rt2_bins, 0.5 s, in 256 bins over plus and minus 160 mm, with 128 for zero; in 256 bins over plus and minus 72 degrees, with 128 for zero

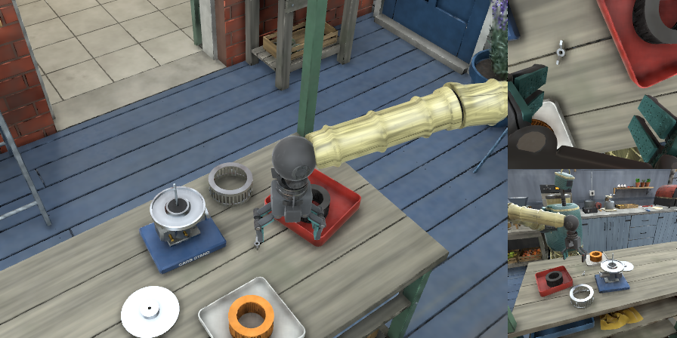R 698 -177 870, 1 0 -100, -72 -70 0, 112. Base. Camera 277 428 1808, 46 -53 -71, -75 -66 0

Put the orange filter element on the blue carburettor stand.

0 102 216 128 128 128 128 0 128 128 128
